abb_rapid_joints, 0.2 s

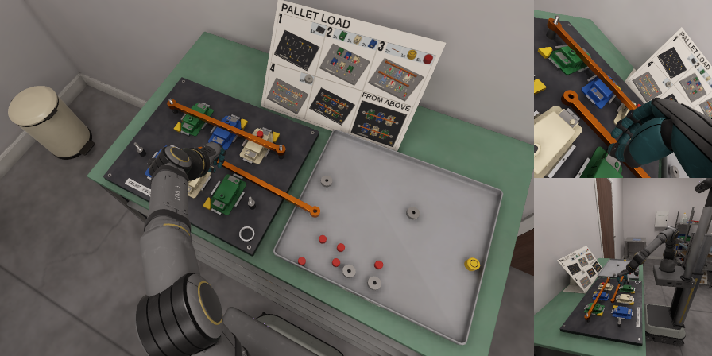R joints -72 35 -25 87 -25 41 71, 439 379 103, 0 0 -100, 100 -2 0, 6, tips 13 31 104, 20 49 105, 5 49 105. Torso joints 541. Base. Camera 162 25 869, 36 26 -90, 47 -88 -7
MoveAbsJ [-71.5,35.0,-24.5,86.6,-24.7,40.8,71.0], vmax, fine, tool0;
g_MoveTo 5.6;
Set_thumb [12.8,30.6,104.0];
Set_index [19.8,49.0,104.9];
Set_middle [5.4,48.6,104.7];
Set_torso [541.3];
Set_base [0.0,0.0,0.0];

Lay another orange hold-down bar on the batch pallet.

MoveAbsJ [-67.6,31.3,-27.1,96.7,-26.4,32.3,69.4], vmax, fine, tool0;
g_MoveTo 18.4;
Set_thumb [12.7,23.7,104.1];
Set_index [19.6,55.3,105.7];
Set_middle [5.7,55.0,104.9];
Set_base [0.0,-0.1,0.0];
